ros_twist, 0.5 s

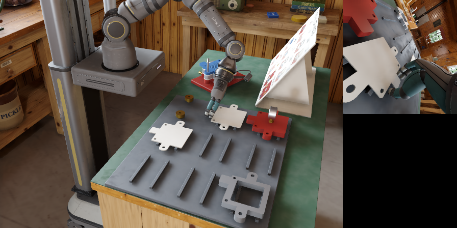R 476 -112 25, -26 -1 -97, 0 -100 2, 38, tips 13 14 104, 18 64 106, 3 64 105. Base. Camera 721 -1070 657, -32 77 -55, 93 38 -1

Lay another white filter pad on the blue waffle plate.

twist: {linear: {x: 0.003, y: -0.001, z: -0.003}, angular: {x: 0.00, y: 0.00, z: 0.00}}
gripper: {position: 0.022}
thumb: {thumb_x: 0.000, thumb_y: 0.015, thumb_z: -0.001}
index: {index_x: 0.000, index_y: -0.023, index_z: -0.002}
middle: {middle_x: 0.000, middle_y: -0.017, middle_z: 0.000}
cmd_vel: {linear: {x: 0.000, y: 0.000}, angular: {z: 0.000}}
